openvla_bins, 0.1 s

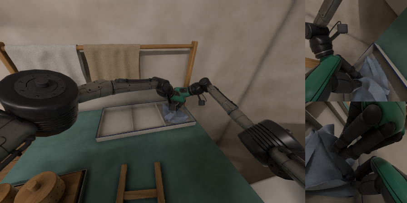R 134 9 701, -19 54 82, -97 -24 -6, 0, tips 17 43 124, 25 53 126, 6 44 124, -10 43 57, -22 41 51. L 122 39 602, -5 60 80, -96 20 -21, 0, tips 14 -40 125, 24 -49 125, 8 -49 127, -10 -43 56, -22 -42 51. Base. Head -6 26. Camera 423, 1 -84 -55

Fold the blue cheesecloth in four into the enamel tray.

128 128 128 128 128 128 0 128 128 128 128 128 128 128 128 128 128 128 128 128 128 128 134 134 127 127 125 130 0 128 128 128 128 128 128 128 128 128 128 128 128 128 128 128 128 128 128 128 128
